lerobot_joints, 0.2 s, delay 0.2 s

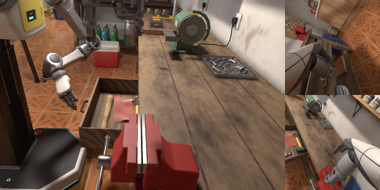R joints 23 79 22 102 97 -98 -9, 519 -554 513, 0 0 -100, 85 53 0, 57, tips 10 1 134, 16 101 135, 7 47 80, -11 43 71. L joints 34 18 -110 115 -29 -73 45, 287 -114 38, 50 1 -86, -23 97 -13, 0, tips 17 -39 133, 18 -61 134, 6 -47 80, -11 -43 71. Torso joints 705. Camera 555 -962 613, 5 86 -50, 100 -2 7
{"right_j1.pos": 22.9, "right_j2.pos": 78.9, "right_j3.pos": 21.7, "right_j4.pos": 102.2, "right_j5.pos": 96.9, "right_j6.pos": -98.1, "right_j7.pos": -9.5, "right_grip.pos": 55, "right_thumb_x.pos": 10.4, "right_thumb_y.pos": 0.6, "right_thumb_z.pos": 134.2, "right_index_x.pos": 16.2, "right_index_y.pos": 101.4, "right_index_z.pos": 135.4, "right_middle_x.pos": 6.8, "right_middle_y.pos": 47.0, "right_middle_z.pos": 80.2, "right_ring_x.pos": -10.7, "right_ring_y.pos": 43.4, "right_ring_z.pos": 71.4, "left_j1.pos": 33.9, "left_j2.pos": 17.8, "left_j3.pos": -110.0, "left_j4.pos": 114.7, "left_j5.pos": -28.6, "left_j6.pos": -72.7, "left_j7.pos": 45.3, "left_grip.pos": 0, "left_thumb_x.pos": 16.7, "left_thumb_y.pos": -38.6, "left_thumb_z.pos": 133.3, "left_index_x.pos": 17.6, "left_index_y.pos": -61.5, "left_index_z.pos": 134.5, "left_middle_x.pos": 6.4, "left_middle_y.pos": -46.8, "left_middle_z.pos": 79.8, "left_ring_x.pos": -10.6, "left_ring_y.pos": -43.4, "left_ring_z.pos": 70.7, "t1.pos": 704.6}

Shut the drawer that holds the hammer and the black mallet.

{"right_j1.pos": 22.8, "right_j2.pos": 78.8, "right_j3.pos": 21.8, "right_j4.pos": 102.2, "right_j5.pos": 96.9, "right_j6.pos": -98.1, "right_j7.pos": -9.5, "right_grip.pos": 55, "right_thumb_x.pos": 10.1, "right_thumb_y.pos": 0.9, "right_thumb_z.pos": 134.2, "right_index_x.pos": 16.2, "right_index_y.pos": 101.1, "right_index_z.pos": 135.3, "right_middle_x.pos": 6.8, "right_middle_y.pos": 47.2, "right_middle_z.pos": 79.8, "right_ring_x.pos": -10.6, "right_ring_y.pos": 43.6, "right_ring_z.pos": 71.5, "left_j1.pos": 34.8, "left_j2.pos": 18.4, "left_j3.pos": -109.3, "left_j4.pos": 113.1, "left_j5.pos": -27.9, "left_j6.pos": -70.0, "left_j7.pos": 46.1, "left_grip.pos": 2, "left_thumb_x.pos": 16.5, "left_thumb_y.pos": -36.8, "left_thumb_z.pos": 134.7, "left_index_x.pos": 17.1, "left_index_y.pos": -64.5, "left_index_z.pos": 136.0, "left_middle_x.pos": 6.8, "left_middle_y.pos": -46.8, "left_middle_z.pos": 80.8, "left_ring_x.pos": -10.6, "left_ring_y.pos": -43.4, "left_ring_z.pos": 72.1, "t1.pos": 705.2}
